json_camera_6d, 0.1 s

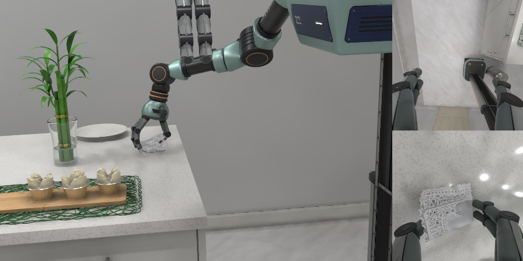R -153 47 1749, -21 97 13, -87 -13 -47, 53, tips 0 -35 145, 12 35 147, -12 36 147. L -8 -115 733, 4 97 25, -12 -25 96, 126, tips 0 75 145, 12 -74 147, -12 -74 147. Camera 1415, -4 -97 -25
{"right": {"position": [-0.153, 0.047, 1.749], "rotation": [0.440, 0.208, -0.874, -0.874, -0.126, -0.470], "gripper": 0.053, "thumb": [0.000, -0.035, 0.145], "index": [0.012, 0.035, 0.147], "middle": [-0.012, 0.036, 0.147]}, "left": {"position": [-0.008, -0.115, 0.733], "rotation": [-0.992, 0.067, -0.103, -0.116, -0.246, 0.962], "gripper": 0.126, "thumb": [0.000, 0.075, 0.145], "index": [0.012, -0.074, 0.147], "middle": [-0.012, -0.074, 0.147]}}

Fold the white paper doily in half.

{"right": {"position": [-0.154, 0.053, 1.749], "rotation": [0.439, 0.201, -0.875, -0.872, -0.139, -0.470], "gripper": 0.049, "thumb": [0.000, -0.031, 0.145], "index": [0.012, 0.032, 0.147], "middle": [-0.012, 0.033, 0.147]}, "left": {"position": [-0.009, -0.116, 0.734], "rotation": [-0.992, 0.069, -0.103, -0.117, -0.245, 0.963], "gripper": 0.126, "thumb": [0.000, 0.075, 0.145], "index": [0.012, -0.074, 0.147], "middle": [-0.012, -0.074, 0.147]}}
